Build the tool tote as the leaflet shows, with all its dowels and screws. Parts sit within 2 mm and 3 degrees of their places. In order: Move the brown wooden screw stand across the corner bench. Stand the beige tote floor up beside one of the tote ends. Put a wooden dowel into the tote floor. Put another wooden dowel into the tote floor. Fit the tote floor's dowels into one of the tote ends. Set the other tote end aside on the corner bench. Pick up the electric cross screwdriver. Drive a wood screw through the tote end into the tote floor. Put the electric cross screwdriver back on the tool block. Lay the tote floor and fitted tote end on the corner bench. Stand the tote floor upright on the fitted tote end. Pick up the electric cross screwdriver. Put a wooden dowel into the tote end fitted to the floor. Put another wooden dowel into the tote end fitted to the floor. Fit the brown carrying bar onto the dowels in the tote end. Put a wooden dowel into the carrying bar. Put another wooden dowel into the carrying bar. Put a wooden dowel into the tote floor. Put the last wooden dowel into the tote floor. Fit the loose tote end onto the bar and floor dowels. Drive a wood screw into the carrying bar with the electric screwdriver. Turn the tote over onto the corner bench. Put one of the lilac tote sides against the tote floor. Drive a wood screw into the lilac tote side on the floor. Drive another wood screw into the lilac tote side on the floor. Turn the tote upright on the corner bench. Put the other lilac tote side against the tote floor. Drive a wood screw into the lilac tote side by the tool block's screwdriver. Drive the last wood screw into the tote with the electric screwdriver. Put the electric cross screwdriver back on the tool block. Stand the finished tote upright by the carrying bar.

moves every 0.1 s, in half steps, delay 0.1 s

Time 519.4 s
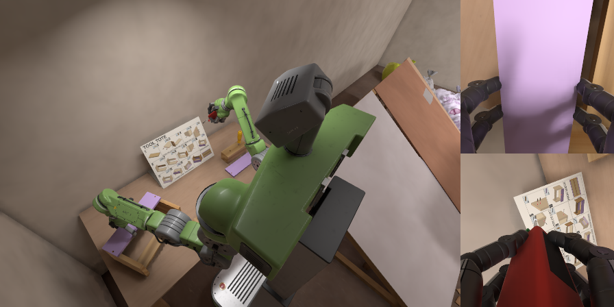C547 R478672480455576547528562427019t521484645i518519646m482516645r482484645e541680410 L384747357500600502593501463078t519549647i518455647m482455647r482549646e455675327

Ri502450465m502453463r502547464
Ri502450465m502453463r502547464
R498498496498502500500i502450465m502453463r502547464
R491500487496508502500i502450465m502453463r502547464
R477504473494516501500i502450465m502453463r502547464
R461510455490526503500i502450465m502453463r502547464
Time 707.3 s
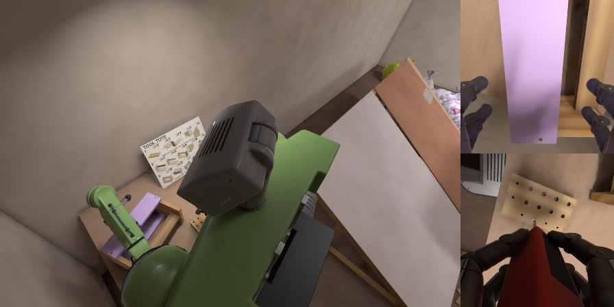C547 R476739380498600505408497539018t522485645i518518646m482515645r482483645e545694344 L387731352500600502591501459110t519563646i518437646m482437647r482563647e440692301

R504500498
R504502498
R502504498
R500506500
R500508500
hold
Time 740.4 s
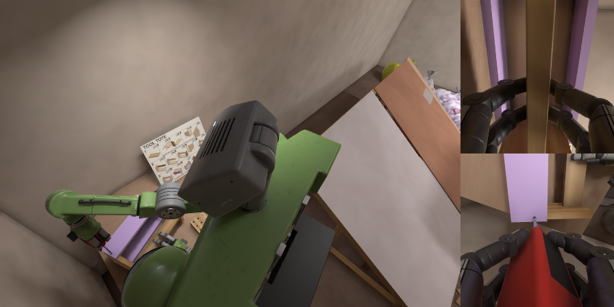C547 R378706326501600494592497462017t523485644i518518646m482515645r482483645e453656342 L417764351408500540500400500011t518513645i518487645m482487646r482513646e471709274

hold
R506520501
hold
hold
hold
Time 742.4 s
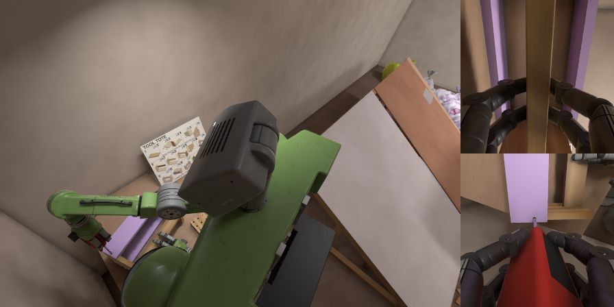C547 R378707326500600494593497462017t523485644i518518646m482515645r482483645e453657342 L417764351408500540500400500011t519513645i518487645m482487646r482514646e471709274

hold
R506522503
hold
R506522503
hold
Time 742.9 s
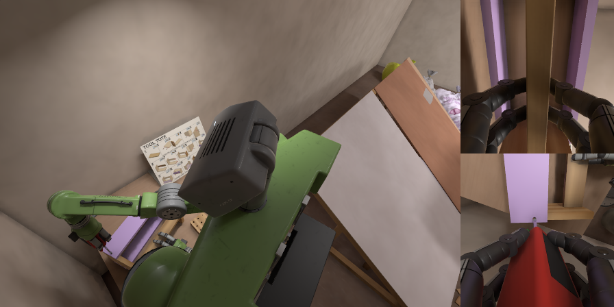C547 R378707326500600494593498462017t523485644i518518646m482515645r482483645e453657342 L417764351408500540500400500011t519513645i518487645m482487646r482514646e471709274

R506522503
hold
hold
R506522503
hold
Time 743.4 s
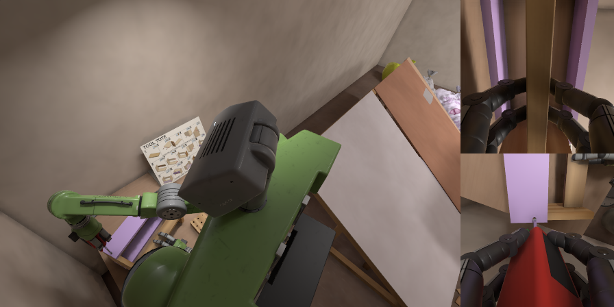C547 R378708326500600494593498462017t523485644i518518646m482515645r482483645e453657342 L417764351408500540500400500011t519513645i518487645m482487646r482514646e471709274

R506522503
R506524503
hold
hold
hold
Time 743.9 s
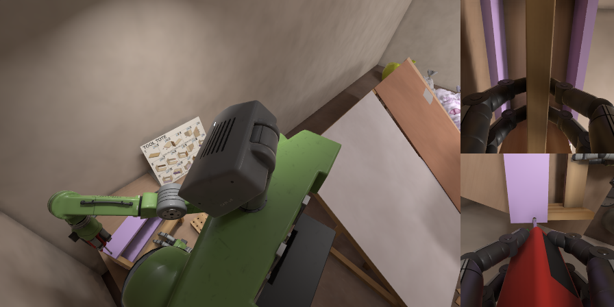C547 R378708326500600494593498462017t523485644i518518646m482515645r482483645e453658342 L417764351408500540500400500011t519513645i518487645m482487646r482514646e471709274

R506524503
hold
R508524503
hold
hold
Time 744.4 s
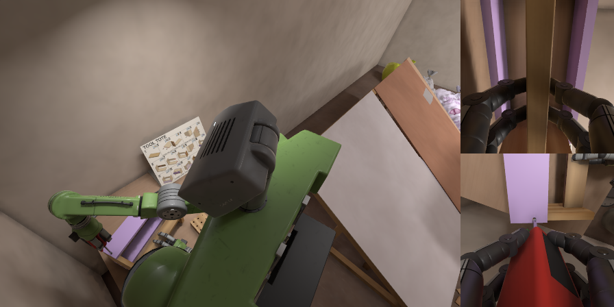C547 R378708326500600494593498462017t523485644i518518646m482515645r482483645e453658342 L417764351408500540500400500011t519513645i518487645m482487646r482514646e471709274

R506524503
hold
R506526503
hold
hold
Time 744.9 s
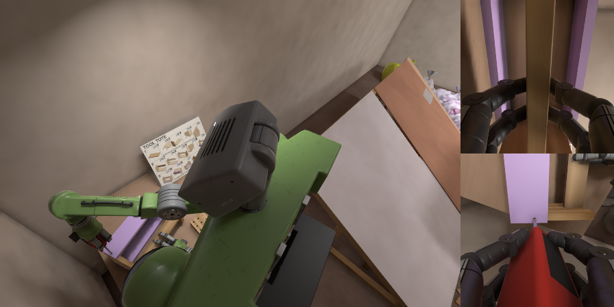C547 R378708326500600494593498462017t523485644i518518646m482515645r482483645e453658342 L417764351408500540500400500011t519513645i518487645m482487646r482514646e471709274

R506526503
hold
R506526503
hold
R506526503
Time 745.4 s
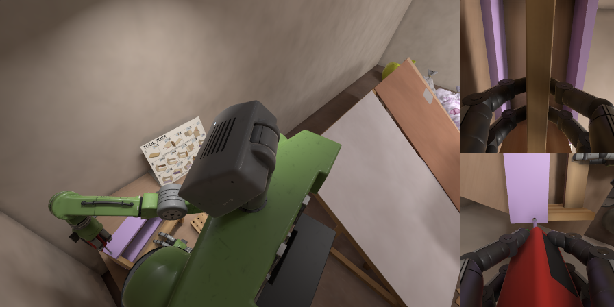C547 R378708326500600494593498462017t523485644i518518646m482515645r482483645e453658342 L417764351408500540500400500011t519513645i518487645m482487646r482514646e471709274

hold
hold
R506526503
hold
hold
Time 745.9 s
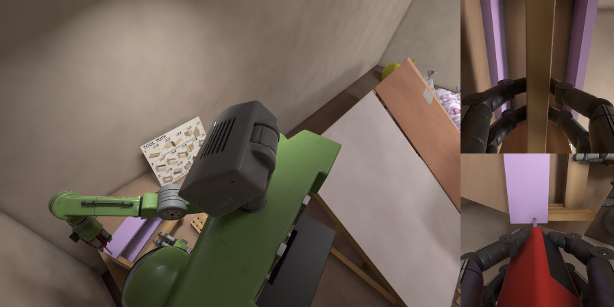C547 R378709327500600494593498462017t522485644i518518646m482515645r482483645e453658342 L417764351408500540500400500011t519513645i518487645m482487646r482514646e471709274

R506526503
R504526502
R504528502
R504528502
R504528504
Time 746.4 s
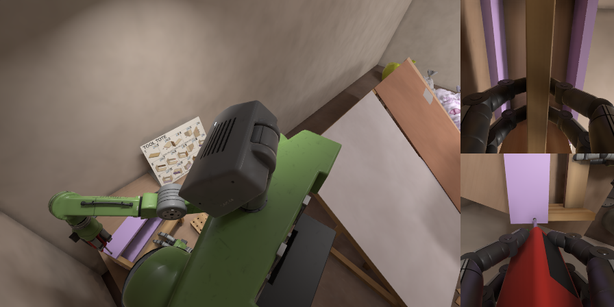C547 R378709327500600494593498462017t522485644i518518646m482515645r482483645e453658342 L417764351408500540500400500011t519513645i518487645m482487646r482514646e471709274

R504530504
L500500500
R502530502
hold
R502530504
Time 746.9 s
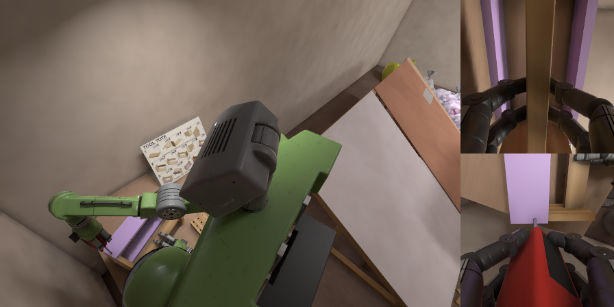C547 R378709327501600494593497463017t522485644i518518646m482515645r482483645e452657342 L417764351408500540500400500011t519513645i518487645m482487646r482514646e471709274

R502530504
hold
R502532502
hold
R504532502
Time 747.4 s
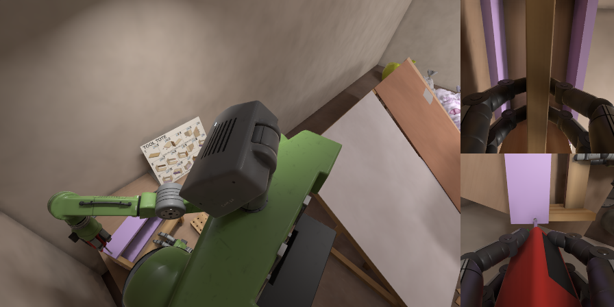C547 R378709327501600494593497463018t522485644i518518646m482515645r482483645e452657342 L417764351408500540500400500011t519513645i518487645m482487646r482514646e471709274

hold
R504532504
hold
hold
hold
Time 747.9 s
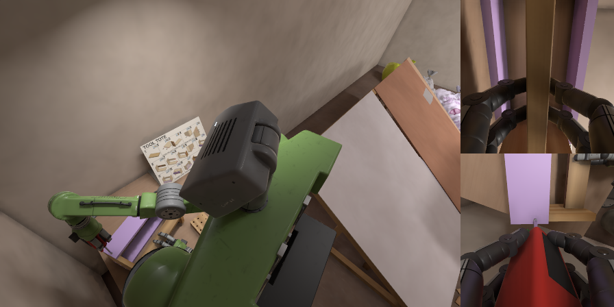C547 R378710327501600494593497463018t522485644i518518646m482515645r482483645e452657342 L417764351408500540500400500011t519513645i518487645m482487646r482514646e471709274

R504532502
hold
hold
hold
R504532502
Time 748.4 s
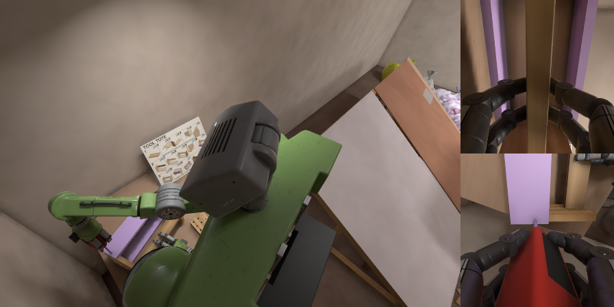C547 R378710327501600494593497463018t522485644i518518646m482515645r482483645e452657342 L417764351408500540500400500011t519513645i518487645m482487646r482514646e471709274

hold
hold
R504532504
hold
R504534502
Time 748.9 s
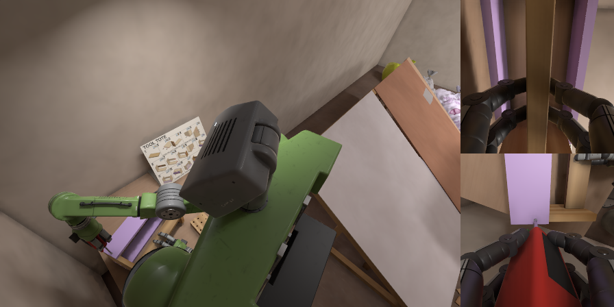C547 R378710327501600494593497463018t522485644i518518646m482515645r482483645e452658342 L417764351408500540500400500011t519513645i518487645m482487646r482513646e471709274

hold
hold
R504534504
hold
hold
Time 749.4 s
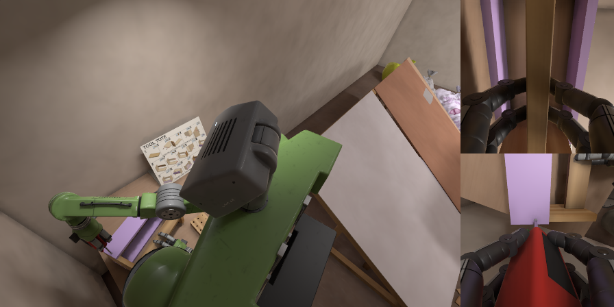C547 R378710327501600494593497463018t522485644i518518646m482515645r482483645e452658342 L417764351408500540500400500011t519513645i518487645m482487646r482513646e471709274

Lt499466479
R505534505
hold
hold
R504534502502506498500
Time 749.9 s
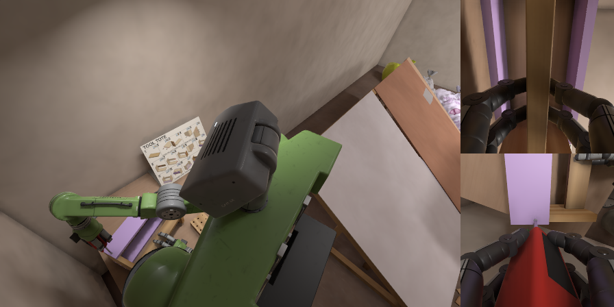C547 R378711327501600494593497463018t522485644i518518646m482515645r482483645e452658342 L417764351408500540500400500011t519513645i518487645m482487646r482513646e471709273

hold
R505534505
R505534505
hold
R505536505
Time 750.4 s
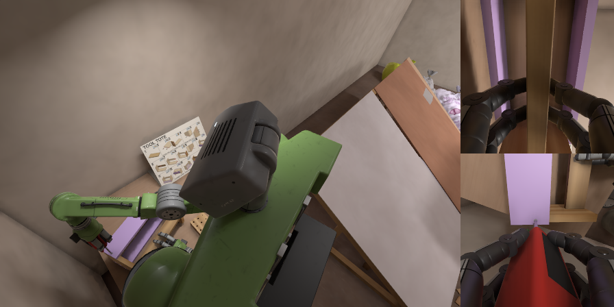C547 R378711327501600494593497463018t522485644i518518646m482515645r482483645e452658342 L417764351408500540500400500011t519513645i518487645m482487646r482513646e471709274

hold
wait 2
R505536505
hold
R505538505
hold
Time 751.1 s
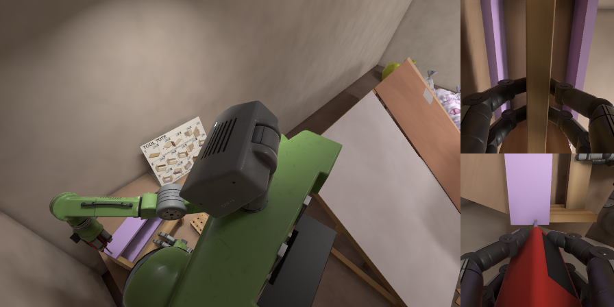C547 R378711327500600494593497463018t522485644i518518646m482515645r482483645e452658342 L417764351408500540500400500011t519513645i518487645m482487646r482513646e471709274

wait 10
L498500502
hold
R508538503
hold
R508540503
hold
L496500504
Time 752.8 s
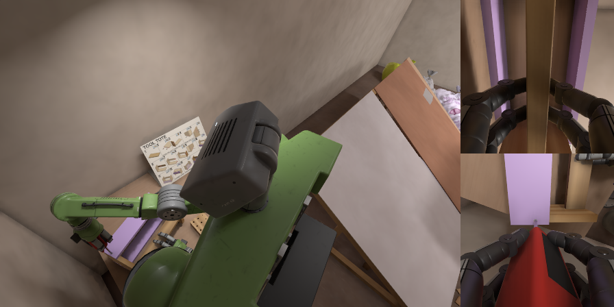C547 R378711327500600494593498463018t522485644i518518646m482515645r482483645e453659342 L417764351408500540500400500011t519513645i518487645m482487646r482513646e471709273

R508540503
hold
R508542503 L496498504
hold
hold
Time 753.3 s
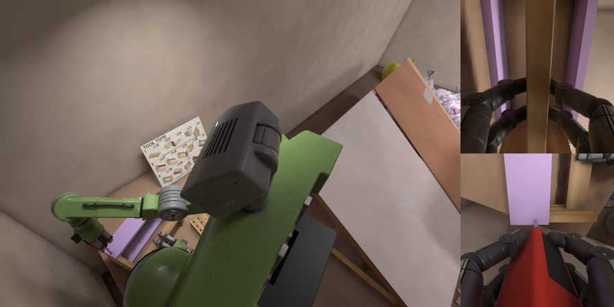C547 R378711327499600495593499463018t522485644i518518646m482515645r482483645e453660342 L417764351408500540500400500011t519513645i518486645m482487646r482513646e471709274

R506532503
R506524503 L500500502
R504514502
R504504502 L502500502
R504492502e496498500 L504498500e500498502
R504476500 L506498501
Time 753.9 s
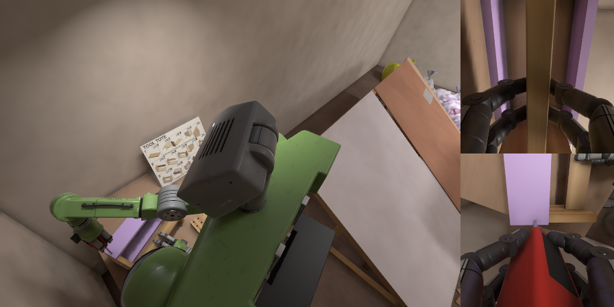C547 R378711327500600495593498462017t522485644i518518646m482515645r482483645e453659342 L417764351408500540500400500011t519513645i518487645m482487646r482513646e471709273

R502450500
R504426500
R506418499
R506424499
R506450501
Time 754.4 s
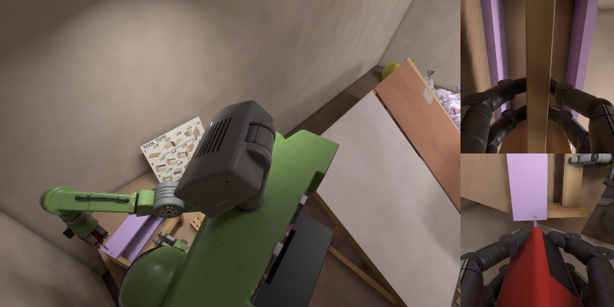C547 R378701327501600495592497461017t522485644i518518646m482515645r482483645e452652342 L417764351408500540500400500011t518513645i518487645m482487646r482513646e471708273

hold
hold
hold
R502496516500502500500 L504492500498500496500
R502498536500504502500 L504484500497500492500
